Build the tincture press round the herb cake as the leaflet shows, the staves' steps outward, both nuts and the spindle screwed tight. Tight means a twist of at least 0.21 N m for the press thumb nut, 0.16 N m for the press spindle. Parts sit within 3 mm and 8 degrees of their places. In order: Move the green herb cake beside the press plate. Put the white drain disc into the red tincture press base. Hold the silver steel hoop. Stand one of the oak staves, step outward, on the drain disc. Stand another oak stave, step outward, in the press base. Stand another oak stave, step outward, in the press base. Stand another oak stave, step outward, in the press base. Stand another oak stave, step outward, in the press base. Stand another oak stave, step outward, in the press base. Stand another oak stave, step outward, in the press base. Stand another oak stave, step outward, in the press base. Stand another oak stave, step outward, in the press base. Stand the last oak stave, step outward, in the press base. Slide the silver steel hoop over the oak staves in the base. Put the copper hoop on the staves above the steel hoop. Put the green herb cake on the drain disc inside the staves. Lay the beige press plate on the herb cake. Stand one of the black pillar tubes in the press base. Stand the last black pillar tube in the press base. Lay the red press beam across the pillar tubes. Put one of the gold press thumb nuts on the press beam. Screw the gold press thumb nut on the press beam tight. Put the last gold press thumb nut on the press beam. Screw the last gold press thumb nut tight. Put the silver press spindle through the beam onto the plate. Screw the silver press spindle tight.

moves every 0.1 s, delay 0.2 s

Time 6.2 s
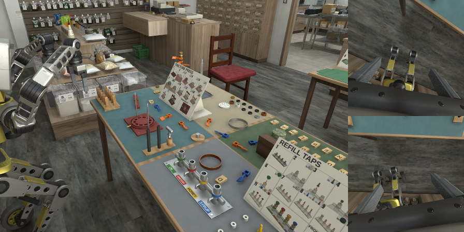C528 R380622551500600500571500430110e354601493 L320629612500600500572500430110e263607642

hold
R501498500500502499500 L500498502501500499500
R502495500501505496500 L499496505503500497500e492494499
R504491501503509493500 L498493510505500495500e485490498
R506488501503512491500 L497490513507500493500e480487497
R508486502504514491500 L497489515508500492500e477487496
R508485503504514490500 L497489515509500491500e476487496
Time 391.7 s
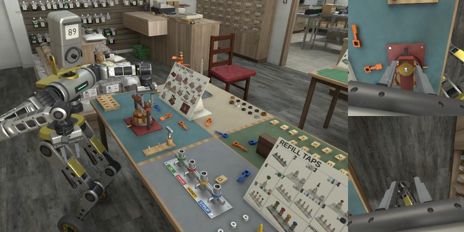C528 R396660455500600500418500443038e327627449 L462660576500600500405500470041e449627643

L500500500500450500500
L500500500500449500500
L500500500500449500500
L500499500500448500500
L499500500499448500500e499494502
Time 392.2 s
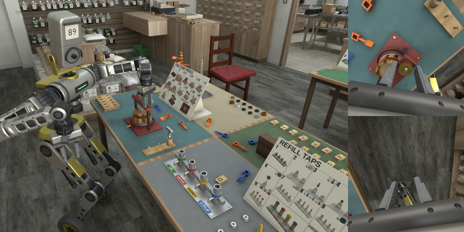C528 R396660455500600500418500443038e327627449 L462660576500600500455501411041e448619645

L499500500499449500500
L500499500500449500500
L500500500500448500500
L501500500500448500500
L501501500500449500500
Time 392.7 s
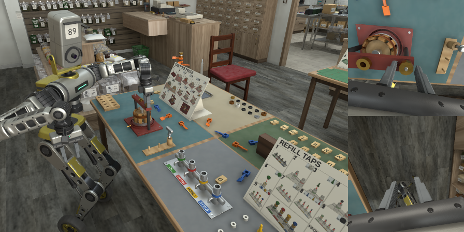C528 R396660455500600500418500443038e327626449 L462659576500600500546500411041e447617645

L500500500500449500500
L499500500500449500500e498493501
L499499500500448500500
L500500500500448500500
L501500500500449500500
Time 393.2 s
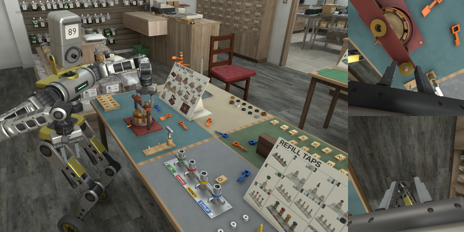C528 R396660455500600500418500443038e327627449 L462660576500600500599500485041e447615645

L501501501500449500500
L500500500500448500500
L500500500500448500500
L500500500500449500500e498492500
L500500500500449500500
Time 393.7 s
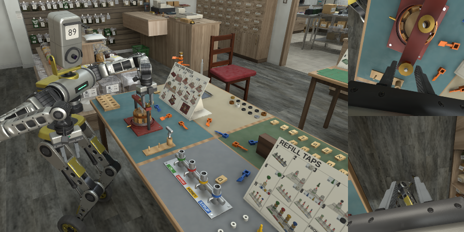C528 R396660455500600500418500443038e327627449 L462660576500600500570500571041e447613646

L500500500500449500500
L500500500500449500500
L500501500500448500500
L500500500500448500500
L500499500500449500500
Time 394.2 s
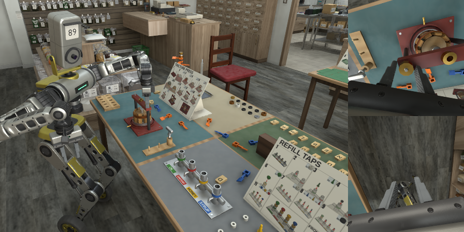C528 R396660455500600500418500443038e327627449 L462660576500600500484500599041e446610646

L500499500501450500500
L500500500501459500500
L500500500500471500500e498493500
L500500500500484500500
hold
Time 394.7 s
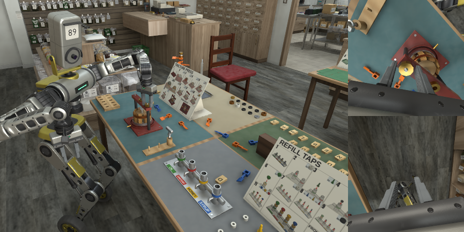C528 R396660455500600500418500443038e327627449 L462660576500600500413500550041e445608646

L500500500500499500500
L500500500500500500495
hold
L500500500500501500495
hold
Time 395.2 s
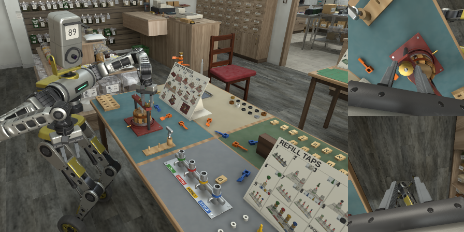C528 R396660455500600500418500443038e327627449 L462660576500600500407500537036e445606646

L500500500500500500495
hold
L500500500500501500500
L500500500500511500500
L500500500500523500495
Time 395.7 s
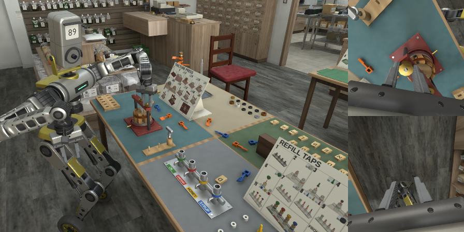C528 R396660455500600500418500443038e327627449 L462660576500600500407500537029e445606646

L500500500500537500504
L500501500500547500500
L500501500500552500500
L500501500500554500500
L500501500500554500500
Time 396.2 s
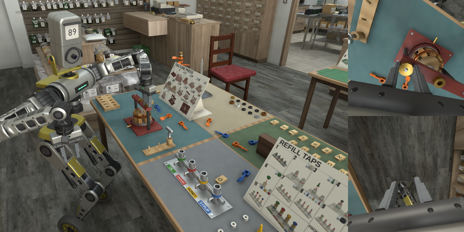C528 R396660455500600500418500443038e327627449 L462660576500600500436500577029e445608646

L500501500500552500500
L501501500500543500500e501502500
L501501500500531500500
L501501500500517500500
hold
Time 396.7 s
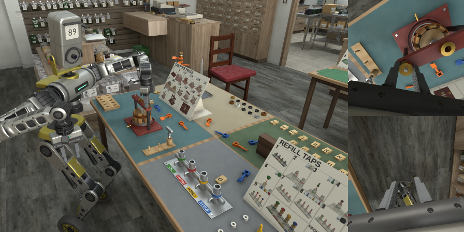C528 R396660455500600500418500443038e327627449 L462660576500600500523500597029e446611646

hold
L501501499500519500500
L501500499500538500500
L501500499500547500500
L500500499500544500500
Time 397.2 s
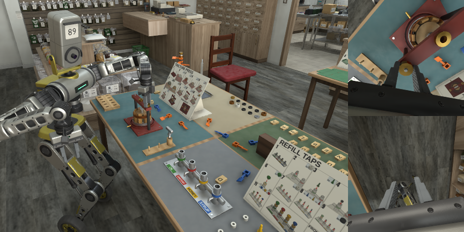C528 R395660455500600500418500443038e327627449 L462660576500600500547500588029e446612646

L500500499500528500500
L500500499500511500500
hold
hold
L500500499500519500500
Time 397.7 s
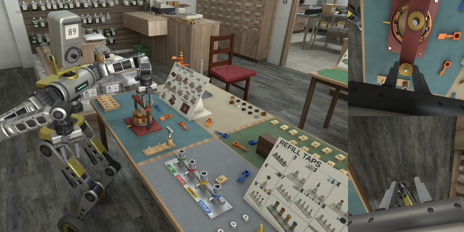C528 R396660455500600500418500443038e327627449 L462660576500600500588500547029e447614646

L500500499500538500500
L500500499500547500500
L500500499500545500500
L500500500500529500500
L500500500500512500504
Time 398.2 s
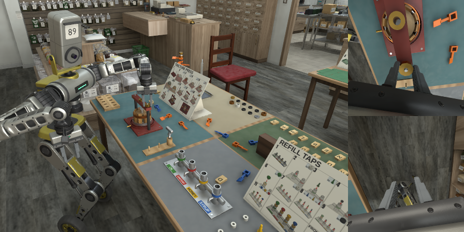C528 R396660455500600500418500443038e327627449 L462660576500600500600500506029e447615646

L500500500500503500504
Le499496500
hold
hold
hold
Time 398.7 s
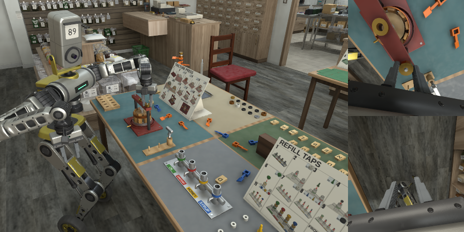C528 R396660455500600500418500443038e327627449 L462660576500600500598500480030e447615645

hold
L500500500500501500490
hold
hold
hold
hold
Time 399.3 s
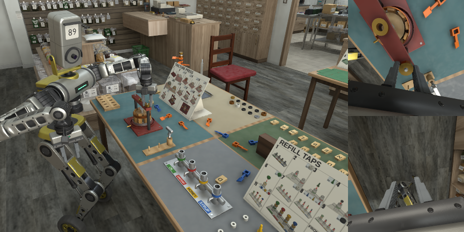C528 R396660455500600500418500443038e327627449 L462660576500600500598500480030e447615646

L500500500500520500500
L500499500500536500500
L500500500500529500490
L500500500500512500490
L500500500500502500490
hold
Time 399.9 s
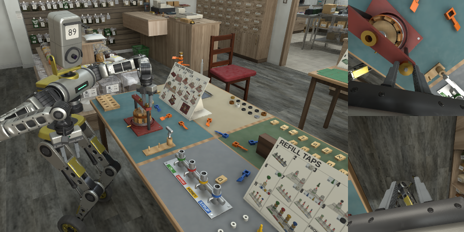C528 R396660455500600500418500443038e327627449 L462660576500600500586500448031e447616645

L500500500500500500500
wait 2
L500500500500505500500
L500500500500510500500
L500500500500512500500
L500500500500511500500
L500500500500507500500
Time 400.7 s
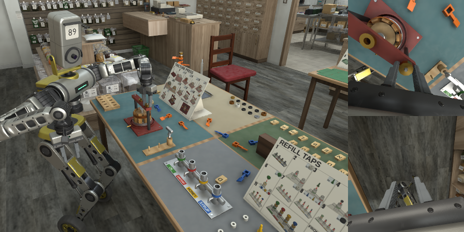C528 R396660455500600500418500443038e327627449 L462660576500600500581500442031e447616645

hold
L500500500500501500500
hold
hold
L500500500500505500500
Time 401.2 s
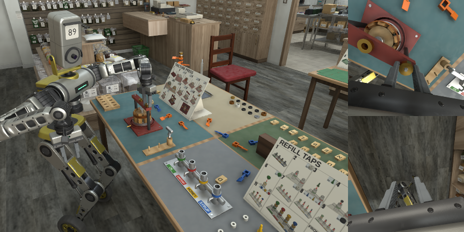C528 R396660455500600500418500443038e327627449 L462660576500600500575500434030e447617645

L500500500500509500500
L500500500500507500500
hold
L500500500500500500490
hold
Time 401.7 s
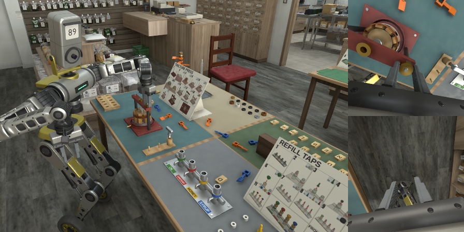C528 R396660455500600500418500443038e327627449 L462660576500600500569500427029e447617645

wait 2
L500500500500505500500
L499500500500509500500
hold
L499500500500504500500
hold
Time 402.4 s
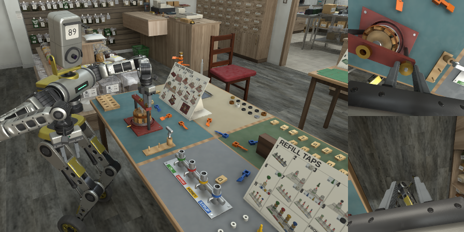C528 R396660455500600500418500443038e327627449 L462660576500600500564500423029e447617645

hold
L500500500500502500517
hold
hold
hold
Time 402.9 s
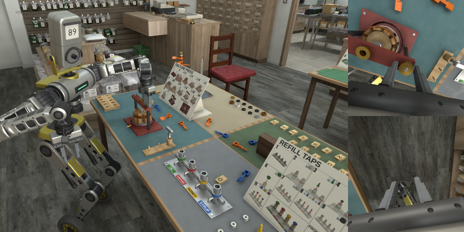C528 R396660455500600500418500443038e327627449 L462660576500600500563500422046e447617645

hold
hold
L500495499500498500500
L501490499500497500500
L501484500500496500500
L501481501500494500500
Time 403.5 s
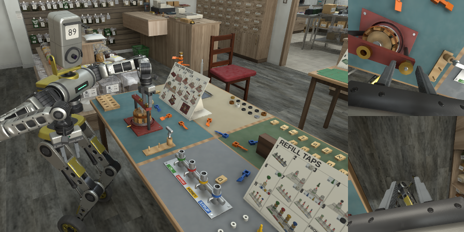C528 R396660455500600500418500443038e327627449 L462658576500600500563500423046e447617645

L500482505500488500500
L499487509500483500500
L499490512500481500500
L498492512500481500500
L497495514500481500500
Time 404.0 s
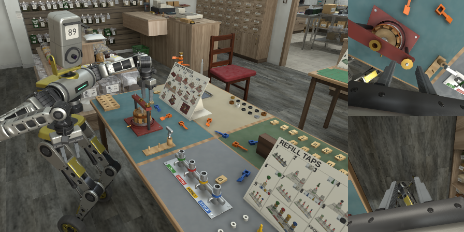C528 R396660455500600500418500443038e327627449 L462650578500600500578500437046e446613646

L496498517500480500500e494495516
L495499518500480500500
L495499518500481500500
L495499518500481501500
L495499518501481501500
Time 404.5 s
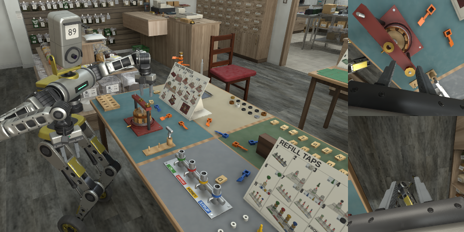C528 R396660455500600500418500443038e327627449 L460648586500600500595499469046e444611654

L495499518501481500500
L495500518500481500500
L495500518500480500500
L496499518500480500500
L496499517500481500500
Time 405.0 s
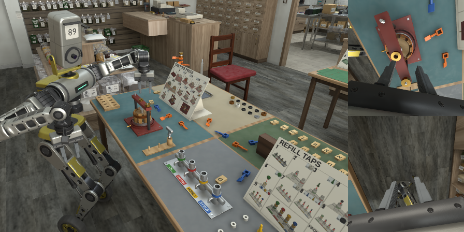C528 R396660455500600500418500443038e327627449 L457648596500600500600500504046e440611663

L496500517500481500500
L496500517500481500500
L496499517500481500500
L495499517500481500500
L495500518501480501500
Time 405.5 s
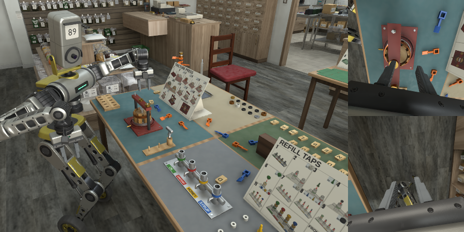C528 R396660455500600500418500443038e327627449 L455648605500600500592500539046e435612671

L495500518500480501500e488499514
L495499518500481500500
L495498517500481500500
L496500517500481500500
L497501519500481500500
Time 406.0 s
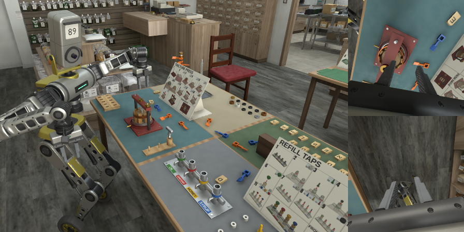C528 R396660455500600500418500443038e327626449 L452647615500600500573500569046e429613679

L497502523501481500500
L497504525501480500500
L497506525500480500500
L497507526500481500500
L497506527500481500500
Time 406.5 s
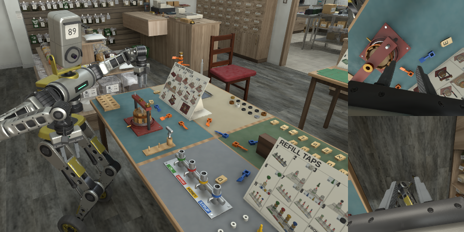C528 R396660455500600500418500443038e327626449 L451648626500600500543500590046e421616686

L497506527500481500500
L497507527500481500500
L497507526500481500500
L496507525500481500500
L497506525501480500500
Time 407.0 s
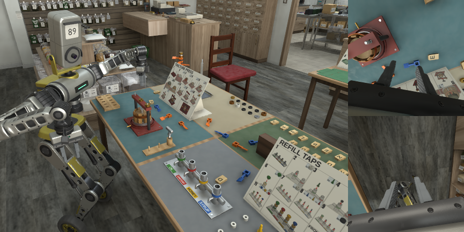C528 R396660455500600500418500443038e327626449 L449652640500600500509500600046e410622694

L498504525501480501500
L499503525500481500500
L498504526500481500500
L497505526500481500500
L496506526500481500500e483510505
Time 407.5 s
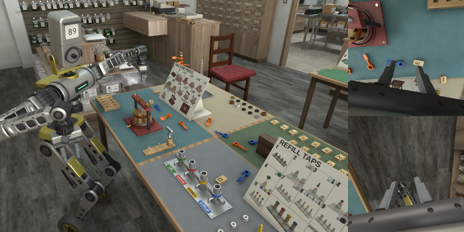C528 R396660455500600500418500443038e327626449 L448655654500600500473500596046e400627699

L496506526500480500500
L496505525501480500500
L497504524501481500500
L497505524500481500500
L497506525500481500500
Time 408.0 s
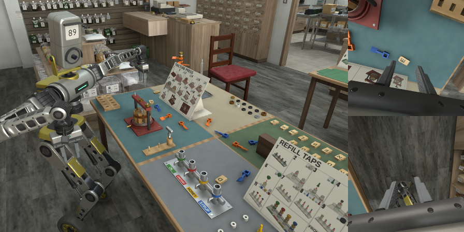C528 R396660455500600500418500443038e327627449 L445657667500600500441500581046e390631702

L497506526500481500500e483500502
L500505526500481500500e485494502
L503506526500480500500e487491502
L506509527500480499500
L509509529501481498500
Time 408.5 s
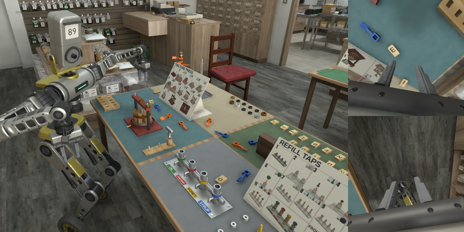C528 R396660455500600500418500443038e327626449 L444660681500600500416500555046e381631703

L511510531501481498500
L511510531500481498500
L511510530500481498500
L511510530500481498500
L512510530500481499500
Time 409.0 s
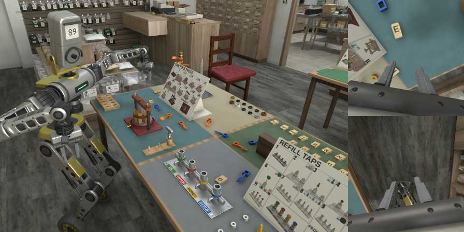C528 R396660455500600500418500443038e327627449 L449665697503600500402503522046e379630703

L511510531500481499500
L511510531500480498500
L511510530501480498500
L512510528501481498500
L514510526501482498500
